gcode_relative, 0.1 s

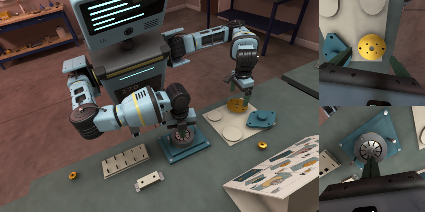R 464 68 94, 0 0 -100, 30 95 0, 2. L 384 421 78, 0 0 -100, -98 22 0, 110. Base. Camera 883 -104 676, -72 18 -67, 37 91 -16

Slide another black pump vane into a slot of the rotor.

T1 G91 G1 X0.0 Y0.0 Z-1.1 A0.0 B0.0 C0.0 S0.0
